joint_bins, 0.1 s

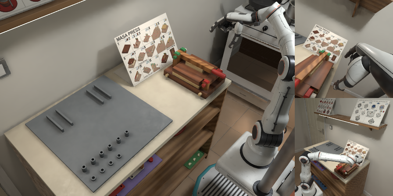R joints 51 2 90 31 83 -87, 553 -264 245, 29 25 -92, 95 6 32, 82, tips 21 -4 176, 21 137 178, 9 62 106, -14 57 94, -30 56 84. Torso joints 330. Base. Camera -102 957 1070, 51 -49 -71, -69 -72 1

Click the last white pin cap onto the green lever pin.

129 130 119 112 138 132 153 128 128 128 128 128 128 128 128 128 128 128 128 128 128 128 128 128 128 128
